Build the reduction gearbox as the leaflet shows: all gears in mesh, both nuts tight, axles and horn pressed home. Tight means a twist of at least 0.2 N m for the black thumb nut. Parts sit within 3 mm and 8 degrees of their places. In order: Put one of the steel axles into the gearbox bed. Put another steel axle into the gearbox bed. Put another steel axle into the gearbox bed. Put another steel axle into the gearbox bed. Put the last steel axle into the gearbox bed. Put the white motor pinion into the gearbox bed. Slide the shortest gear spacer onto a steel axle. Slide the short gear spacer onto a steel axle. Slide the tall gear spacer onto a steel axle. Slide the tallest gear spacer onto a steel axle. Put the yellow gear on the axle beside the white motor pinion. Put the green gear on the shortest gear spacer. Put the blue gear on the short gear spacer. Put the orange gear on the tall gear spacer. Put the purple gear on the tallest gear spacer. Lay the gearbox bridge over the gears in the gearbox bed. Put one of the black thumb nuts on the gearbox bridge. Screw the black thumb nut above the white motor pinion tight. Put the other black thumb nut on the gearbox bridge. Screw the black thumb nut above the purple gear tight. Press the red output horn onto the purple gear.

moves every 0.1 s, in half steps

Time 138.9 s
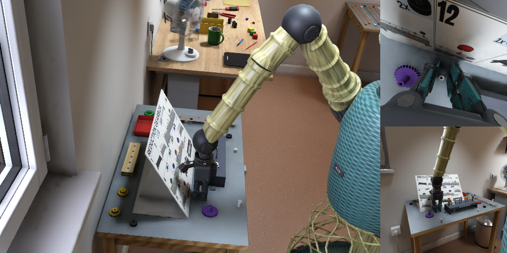C533 R527774562500600500506500600026e590614572

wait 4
R500500500500500500497
hold
hold
R500486500
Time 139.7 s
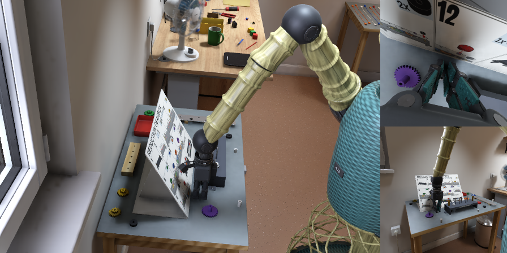C533 R527773562500600500506500600012e590614572

R501470502
R498444507
R494422516500498500500
R491410532500496500500
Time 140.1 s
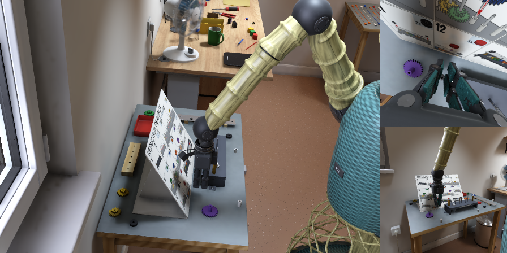C533 R526762563500600500505500600012e597608575

R489408547500494500500
R492418563499492498500
R496428576499490498500
R508442588500488500500e533464561
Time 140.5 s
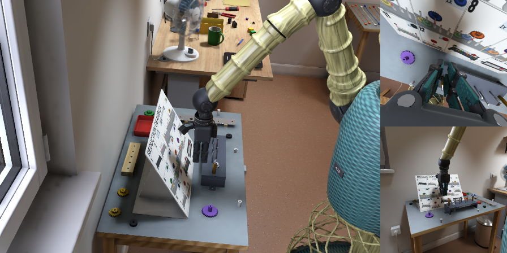C533 R525744577500600499499501600012e606598589

R521456592502486499500e535466561
R540472590502486499500e536470564
R551488587502486499500
R551502566502488499500
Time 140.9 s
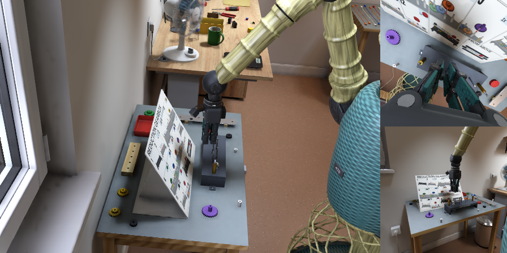C533 R533737597500600499489501599012e614591603

R542514542502492499500
R523516520
R509512508
hold
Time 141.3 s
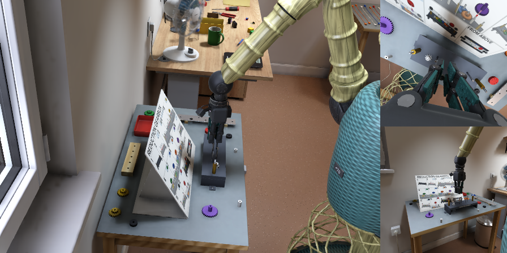C533 R539740603500600500485500599012e615590607

hold
hold
R500510500
R500520500
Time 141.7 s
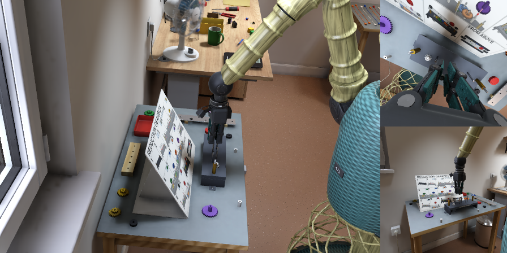C533 R539741603500600500485500599012e614590607

R500522500
R500520500
R502518499
R502516499
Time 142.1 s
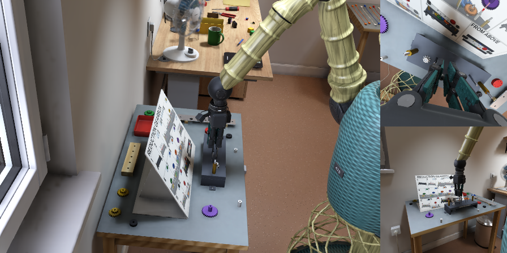C533 R539746603500600500485500599012e611592607

R500510500500506500500
R501506502500514500500
R501506502500518500500
R501506502500518500500
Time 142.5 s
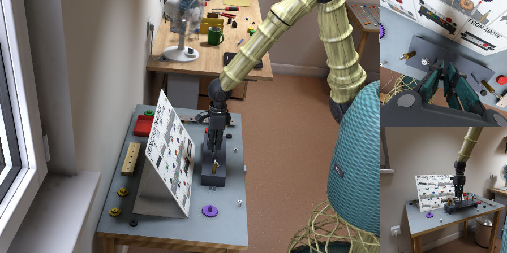C533 R539747603500600500494500600012e609593605

R501504502500518500500
R501504502501518502500
hold
R500500500500504500500
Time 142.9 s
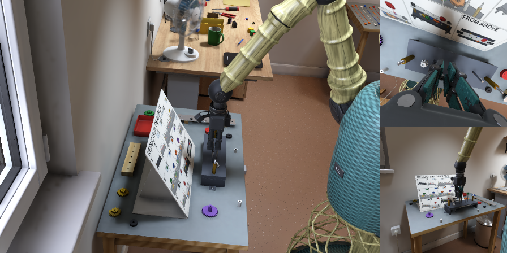C533 R539748604500600500505500600012e609593602

R500500500
hold
R500502500
R500516500
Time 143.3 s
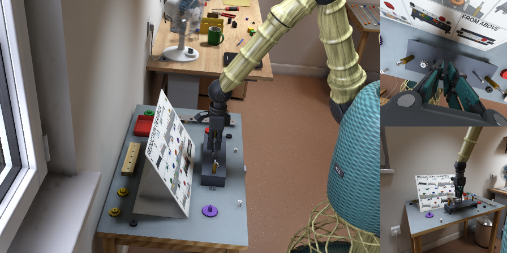C533 R539749604500600500506500600012e609593602

R500534500
R500542500
R500540500
R502534499
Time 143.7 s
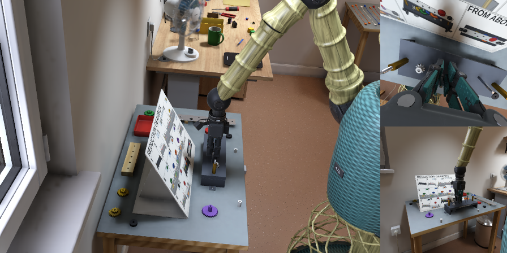C533 R539758604500600500506500600012e602597602

R500528500
R500516500
hold
hold
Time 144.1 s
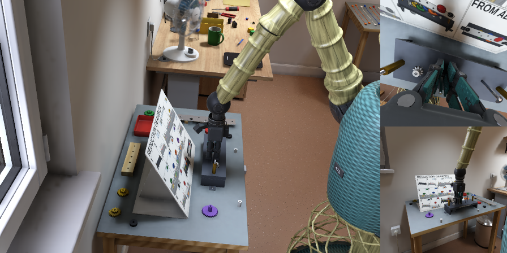C533 R539761604500600500506500600012e598599603

R502500499500500500507
hold
R500500500
hold
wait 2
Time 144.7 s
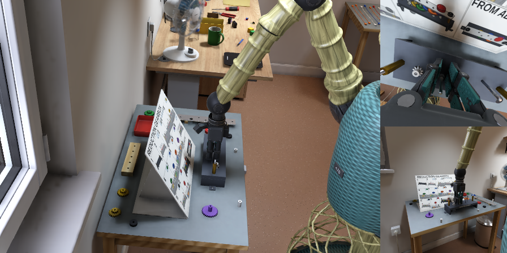C533 R539761604500600500506500600019e598599603

R500486500
R500470500
R500446500
R502428499500496500500
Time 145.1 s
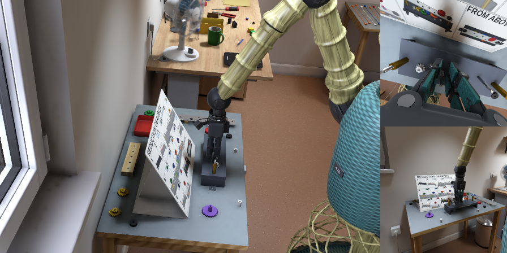C533 R539754604500600500506500600019e604596603

R508428506500484500500
R518440518500470500507
R533458534499444498500
R547472546499420498500
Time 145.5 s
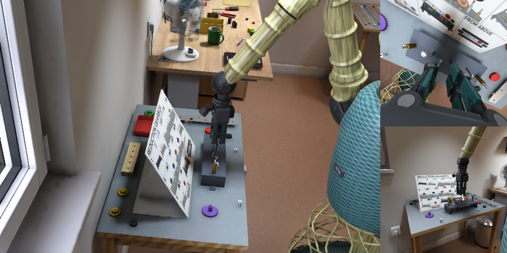C533 R543741608500600500481500598026e617588612

R553486551500410500500
R553498551500410500500
R552514549500410500500
R552530549500410500500
